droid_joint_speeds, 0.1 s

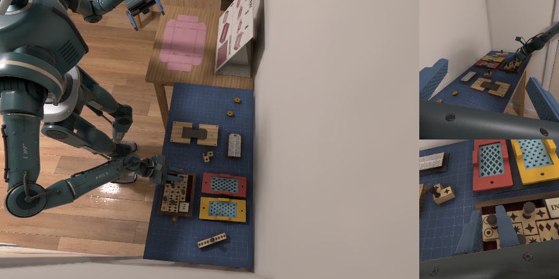R joints 7 78 -45 113 -4 -36 -92, 462 -407 72, 80 -8 -59, -9 -100 1, 21. L joints 0 35 13 131 -72 64 -63, 374 154 332, 34 -94 -7, -89 -29 -34, 110. Torso joints 445. Base. Camera 503 -697 1016, 8 42 -90, 99 -9 5

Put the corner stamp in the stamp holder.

[0.39, -0.07, 0.02, 0.26, 0.60, -0.44, -0.49, 0.70, 0.00, 0.00, 0.00, 0.00, 0.00, 0.00, 0.00, 0.00, 0.000, 0.000, 0.000, 0.00]
